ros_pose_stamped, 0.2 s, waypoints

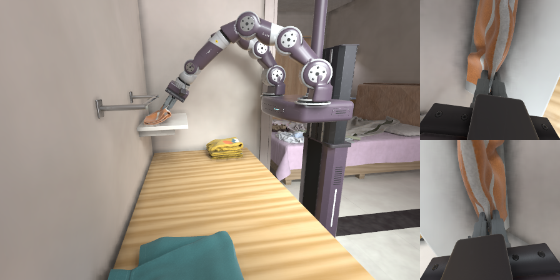R 637 -203 1085, 62 -2 -78, 78 0 62, 11. L 634 -58 1086, 57 -24 -78, -81 0 -59, 9. Base. Camera 584 1007 1212, -13 -96 -26, -99 15 -3
right_pose: {position: {x: 0.6370, y: -0.2034, z: 1.0851}, orientation: {x: 0.668, y: 0.666, z: 0.229, w: 0.240}}
right_gripper: {position: 0.0112}
left_pose: {position: {x: 0.6344, y: -0.0580, z: 1.0857}, orientation: {x: -0.640, y: 0.694, z: -0.301, w: 0.136}}
left_gripper: {position: 0.0092}
base: {forward: 0.0000, left: 0.0000, turn_left: 0.000}

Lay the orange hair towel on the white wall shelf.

right_pose: {position: {x: 0.6297, y: -0.2037, z: 1.0746}, orientation: {x: 0.672, y: 0.670, z: 0.218, w: 0.228}}
right_gripper: {position: 0.0005}
left_pose: {position: {x: 0.6277, y: -0.0574, z: 1.0753}, orientation: {x: -0.644, y: 0.696, z: -0.290, w: 0.125}}
left_gripper: {position: 0.0055}
